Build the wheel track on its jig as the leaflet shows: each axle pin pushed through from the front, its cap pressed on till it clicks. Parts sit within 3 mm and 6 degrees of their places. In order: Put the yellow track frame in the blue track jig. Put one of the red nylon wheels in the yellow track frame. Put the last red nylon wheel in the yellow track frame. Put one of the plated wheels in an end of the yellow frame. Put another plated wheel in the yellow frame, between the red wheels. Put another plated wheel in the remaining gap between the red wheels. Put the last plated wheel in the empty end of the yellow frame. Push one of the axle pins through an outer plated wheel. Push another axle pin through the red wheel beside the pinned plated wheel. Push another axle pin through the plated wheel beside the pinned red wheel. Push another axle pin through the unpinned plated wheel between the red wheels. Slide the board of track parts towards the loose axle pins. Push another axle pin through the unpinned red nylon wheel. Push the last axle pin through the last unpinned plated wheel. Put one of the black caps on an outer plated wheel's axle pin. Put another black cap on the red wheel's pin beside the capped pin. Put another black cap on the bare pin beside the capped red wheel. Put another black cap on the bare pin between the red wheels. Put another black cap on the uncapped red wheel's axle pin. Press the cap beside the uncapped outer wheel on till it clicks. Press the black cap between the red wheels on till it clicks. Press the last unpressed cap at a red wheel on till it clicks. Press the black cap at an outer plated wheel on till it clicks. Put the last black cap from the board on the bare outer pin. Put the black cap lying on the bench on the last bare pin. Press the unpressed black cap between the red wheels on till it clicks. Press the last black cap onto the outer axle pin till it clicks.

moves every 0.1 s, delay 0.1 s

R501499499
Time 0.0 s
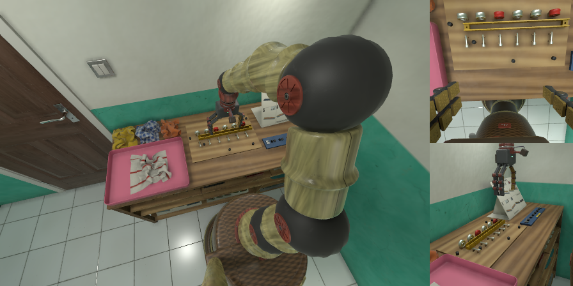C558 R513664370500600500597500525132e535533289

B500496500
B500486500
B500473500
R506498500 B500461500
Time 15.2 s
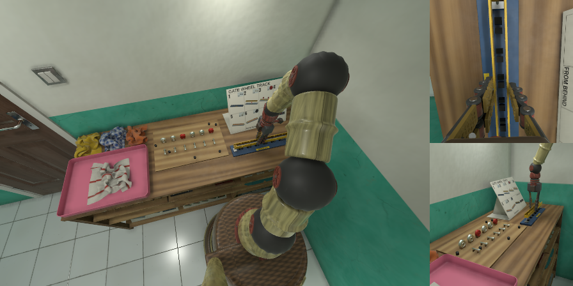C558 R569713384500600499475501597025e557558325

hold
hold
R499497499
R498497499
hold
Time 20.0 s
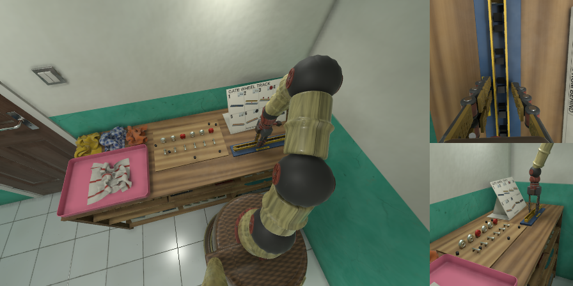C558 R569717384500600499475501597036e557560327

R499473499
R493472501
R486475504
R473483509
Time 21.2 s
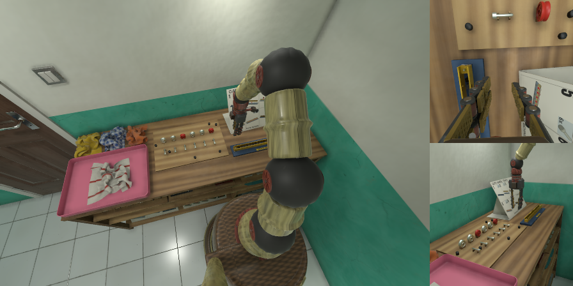C558 R528704399501600500475501597039e535557327

R455497515500500501494
R455498515
R455498515
R458499514
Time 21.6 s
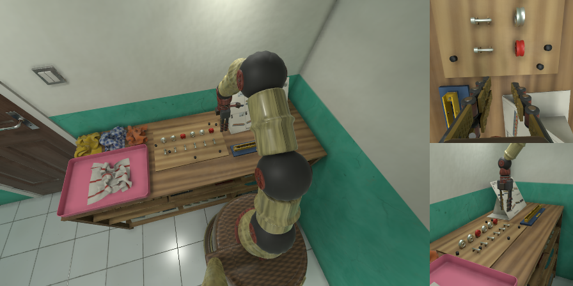C558 R508703406501600499475501597033e525562331

R463501511
R473507509
R483513506
R493518502
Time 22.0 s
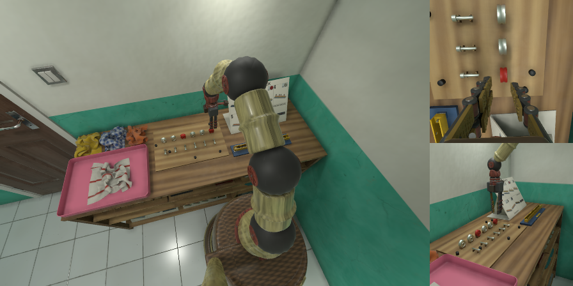C558 R496707410501600499475501597033e519567335

R498520500501500501503
R500518500501500501503
R501514500500500501503
R501509500500500501503
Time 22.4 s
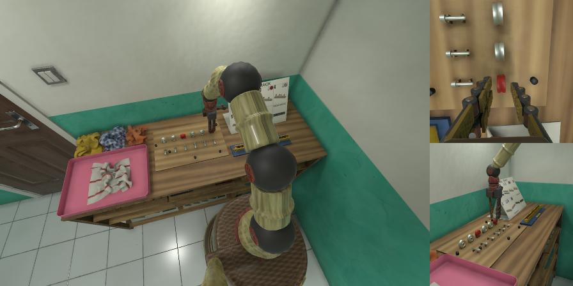C558 R495715410500600499475501597033e518572338

R501505499501500500503
R502502499501500500497
hold
R501498499
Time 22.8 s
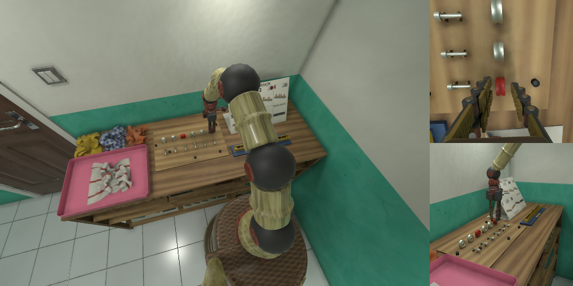C558 R495717411500600500475500597032e518573339

hold
hold
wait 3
R503499499
hold
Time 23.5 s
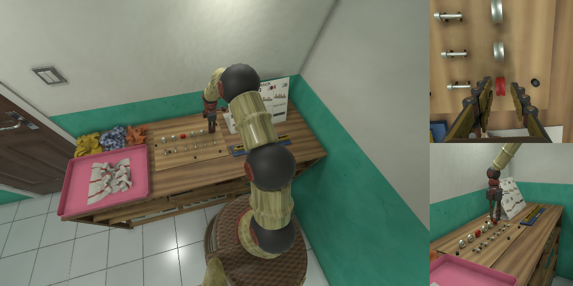C558 R495717411500600500475500597032e518573339

hold
hold
R501498499500500500476
hold
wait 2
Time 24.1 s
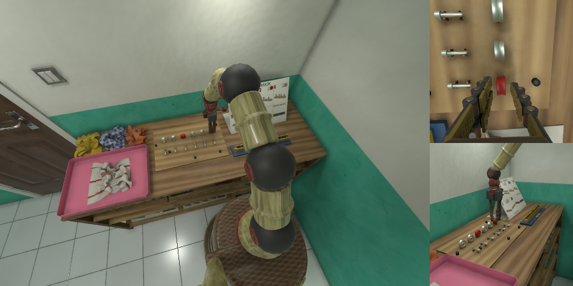C558 R495717410500600500475500597029e518573339

hold
hold
hold
hold
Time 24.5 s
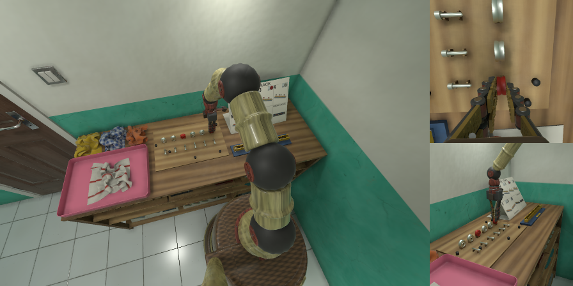C558 R495717410500600500475500597016e518573339

hold
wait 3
R501494500
R501490500
R501483499
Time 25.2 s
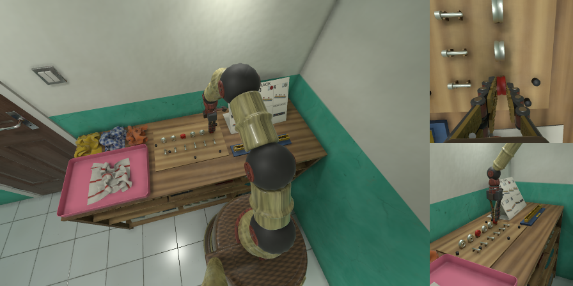C558 R495716411500600500475500597016e518572338

R502479498
R507476497
R514478493
R526483487
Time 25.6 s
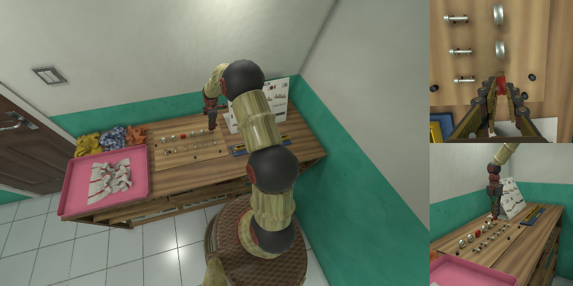C558 R497708410500600500475500597016e520566334

R538489481
R543493478
R544493478
R543494477
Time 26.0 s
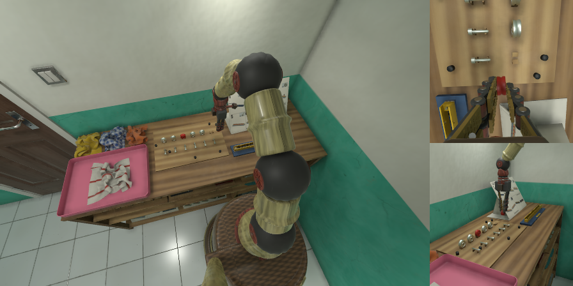C558 R512704402500600501475499597016e529558328

R543494476
R543493477
R543494478
R544496482
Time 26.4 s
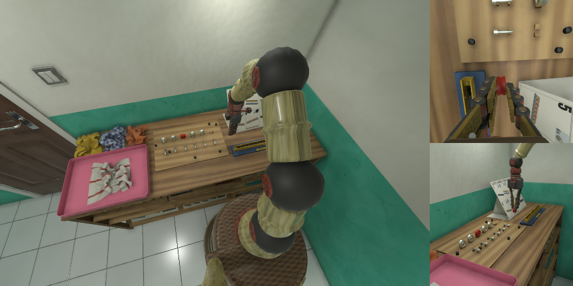C558 R531701392499600500475499597016e538553321

R544497487
R546497494
R547498499
R548499502
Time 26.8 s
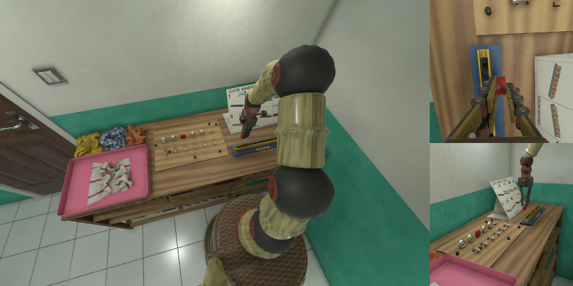C558 R550701388499600500475500597016e548552320

R548500503
R548500503
R548499503
R545499503
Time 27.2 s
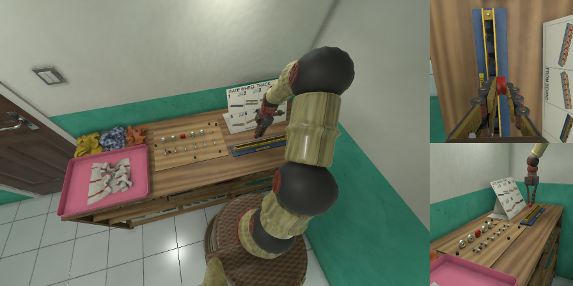C558 R571701389499600500475500597016e558554321

R542499503
R538499503
R534500502
R526502501
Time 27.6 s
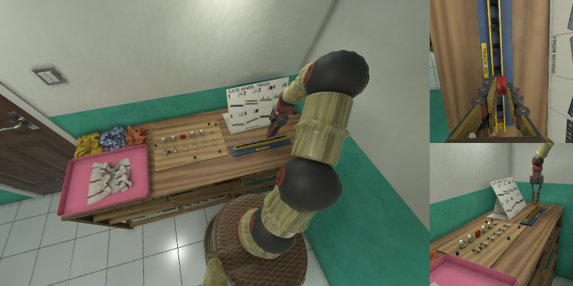C558 R588702391499600500475500597016e566556322

R519505501
R511509501
R506510501
R502509500
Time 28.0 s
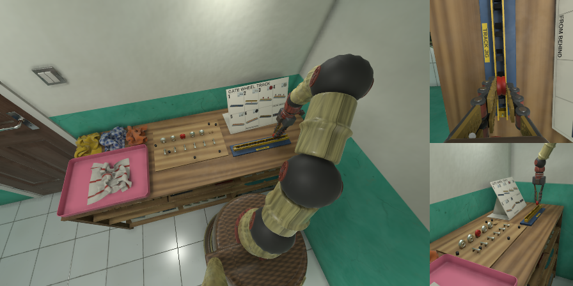C558 R596705392500600500475500597016e569560325

R500506499
hold
hold
hold
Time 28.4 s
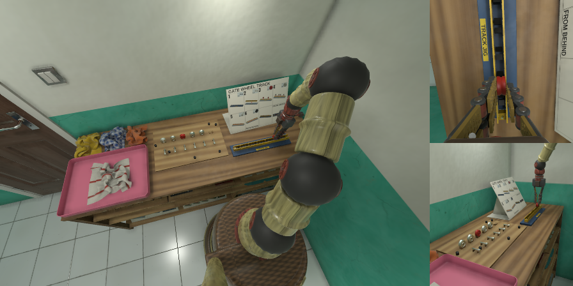C558 R596708392500600500475500597016e570561325

hold
hold
R498499499
hold
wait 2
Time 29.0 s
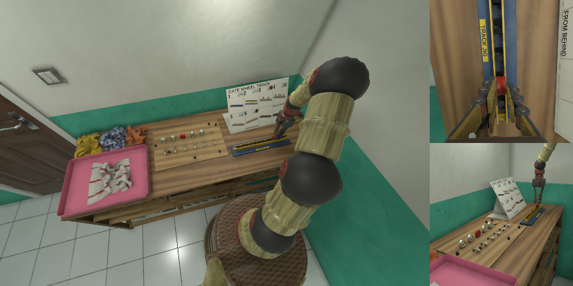C558 R596708392500600500475500597016e570561326

R499498498
R500499497
R500501497
R500502498
R499503499
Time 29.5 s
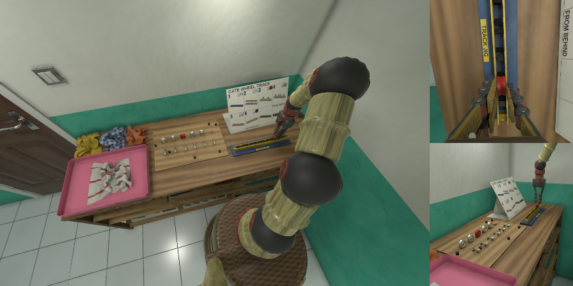C558 R596709391500600500475500597016e570561326

R499503499
R499503499
R499503499
R499504499
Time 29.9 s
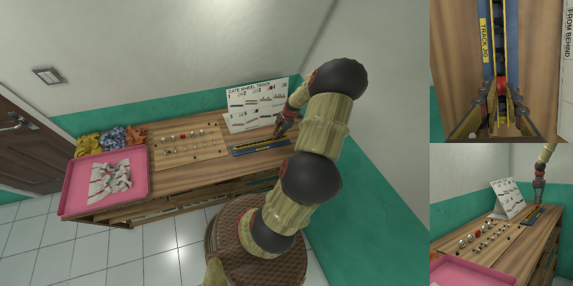C558 R596711391500600500475500597016e570563327

R499504499
R500503499
R500503499
R499503499
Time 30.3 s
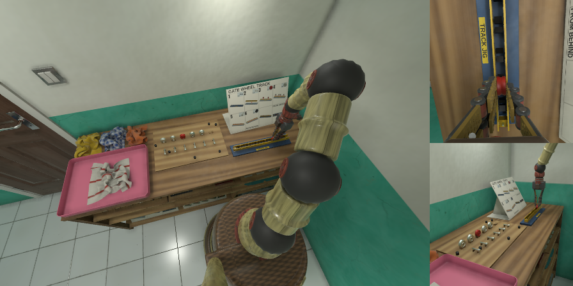C558 R596714391500600500475500597016e571564328

R499502499
R500501499
R500501498
hold
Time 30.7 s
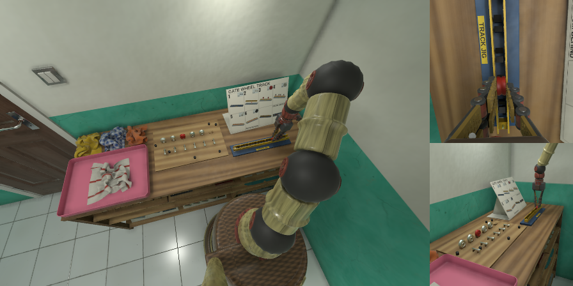C558 R596715391500600500475500597016e571565329

R499500499
hold
R499498499
hold
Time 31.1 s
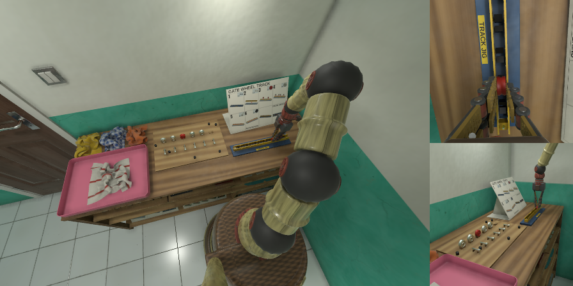C558 R596715391500600500475500597016e571565329

hold
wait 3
R500498499500500500516
hold
hold
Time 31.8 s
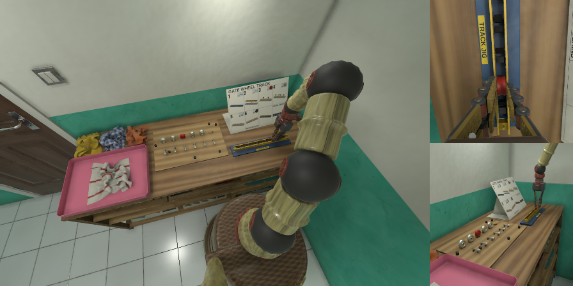C558 R596715391500600500475500597016e571565329

R499498499
hold
hold
hold
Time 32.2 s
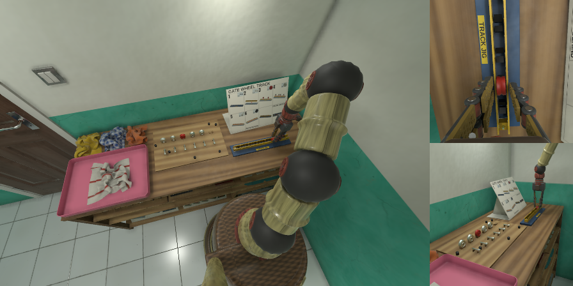C558 R596715391500600500475500597032e571565329

hold
R500493499
R500486499
R499478499
R496474498
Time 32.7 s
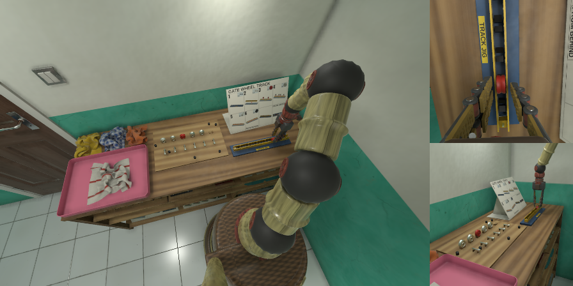C558 R596712391500600500475500597032e570562326

R488475499
R477480499
R464488499
R454494498
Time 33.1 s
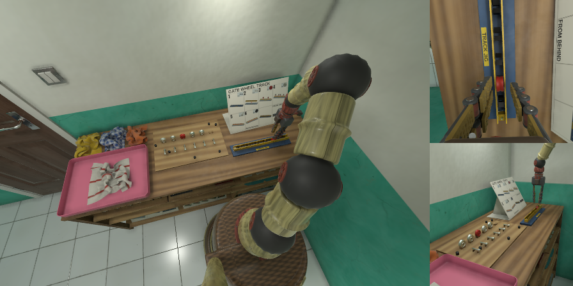C558 R589703391500600500475500597032e564556323

R450497498
R450496499
R450496498
R449496498
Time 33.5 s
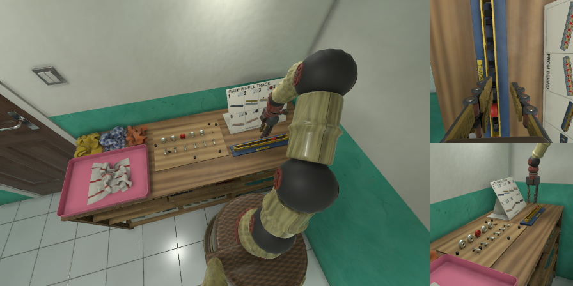C558 R568702391501600500475500597032e553554322

R449496499
R450496499
R451497499
R451497499
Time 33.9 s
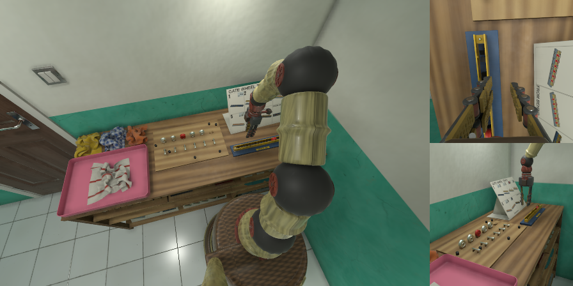C558 R547701391501600500475500597032e543553321

R451498500
R451498502
R451499503
R451500504
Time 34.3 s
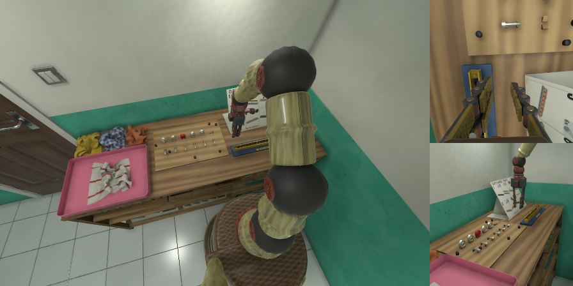C558 R525701392501600500475500597032e533554322

R452500504
R452500505
R451499504
R451500503
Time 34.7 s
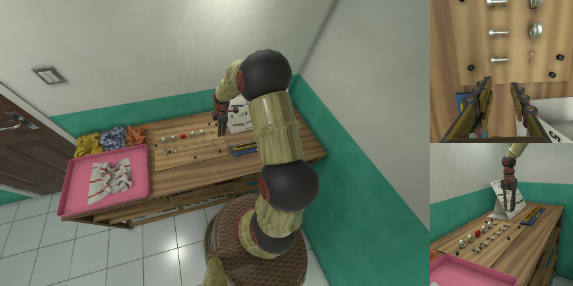C558 R504701394501600500475501597032e522557324

R452499504
R452500504
R452500504
R452500504
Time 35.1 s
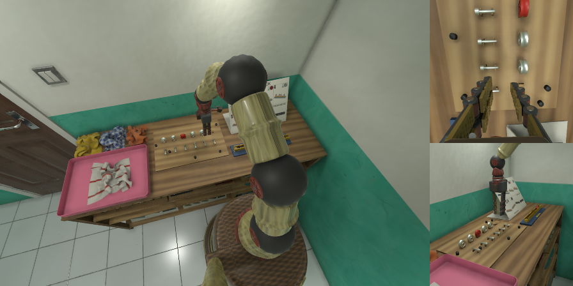C558 R483702396501600500475500597032e512561325

R452499503
R453500503
R456501503
R460502503
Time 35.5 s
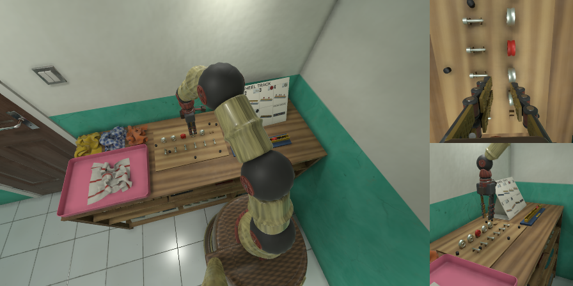C558 R462703397501600500475501597032e501567327

R469507502
R480514501
R491518500
R498519499
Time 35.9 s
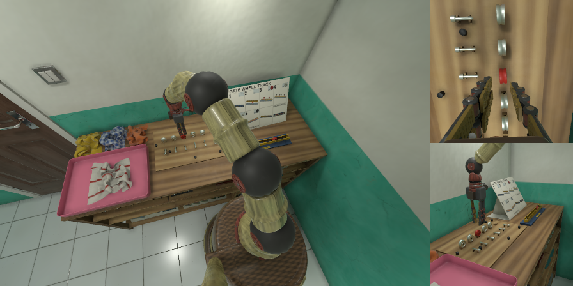C558 R450707399501600500475501597032e495574330

R501518499
R501515499
R501509499
R501505499
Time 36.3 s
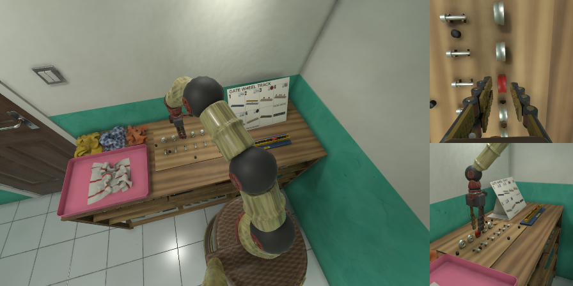C558 R449715398500600500475500597032e494578331

R501501499
hold
hold
hold
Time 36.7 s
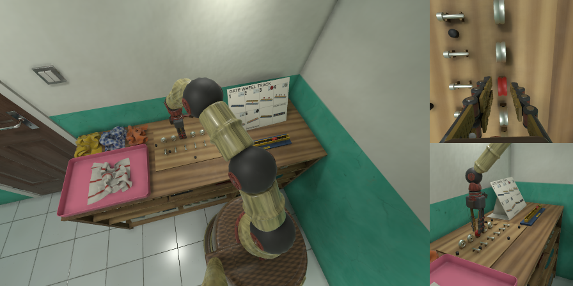C558 R449717398500600500475500597032e494578332

hold
hold
R503498500
hold
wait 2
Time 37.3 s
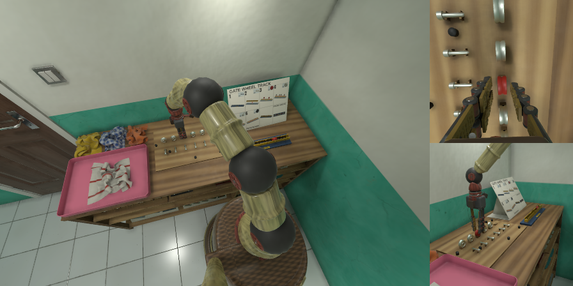C558 R450717399500600500475500597032e494578332

R501499500
R501500501500500500476
hold
R501499500
R501498499
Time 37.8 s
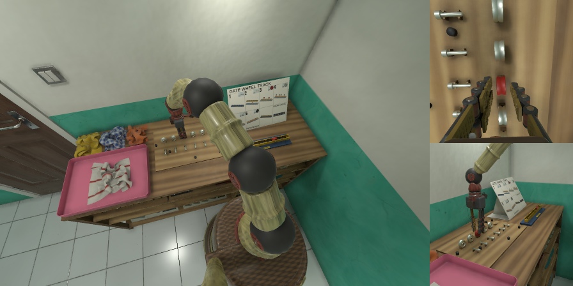C558 R450717399500600500475500597032e494579332

hold
hold
hold
hold
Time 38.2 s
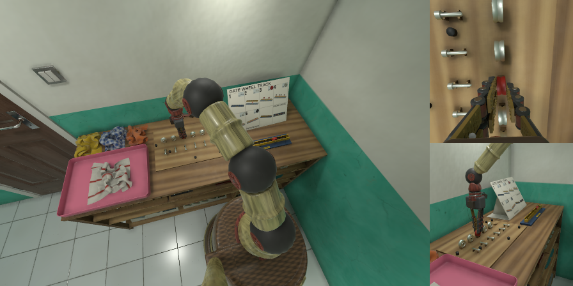C558 R449717399500600500475500597016e494579332

hold
hold
hold
hold
R501495499
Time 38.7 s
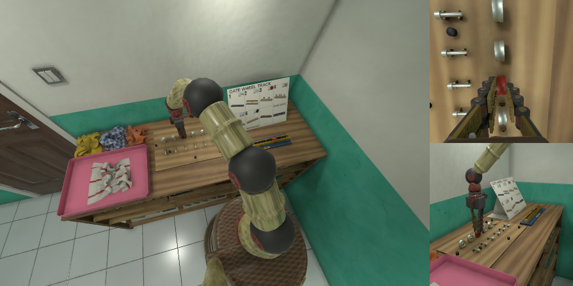C558 R449717399500600500475500597016e494579332

R501490499
R501483499
R502478499
R506475498
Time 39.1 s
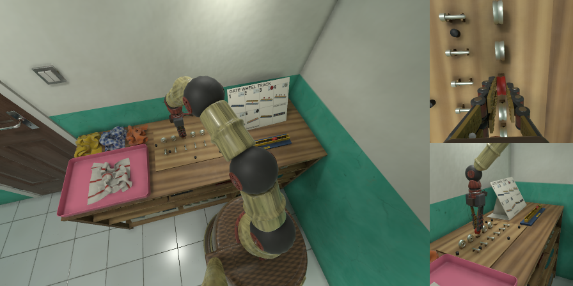C558 R450711399500600500475500597016e495575330

R514476497
R528483495
R541490494
R548495492
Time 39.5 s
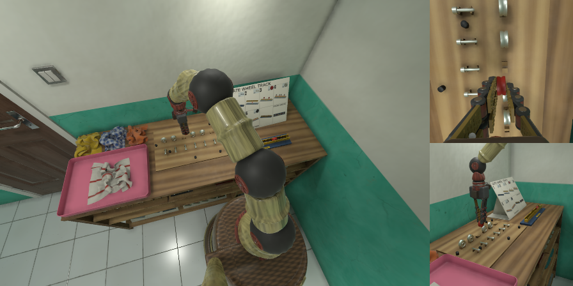C558 R460704397500600500475500597016e502567327

R549496492
R548498491
R548498491
R549497491
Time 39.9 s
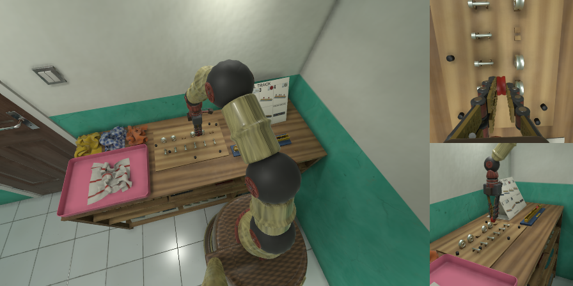C558 R481704394500600500475500597016e512561325

R549496491
R549495491
R549496490
R548496491
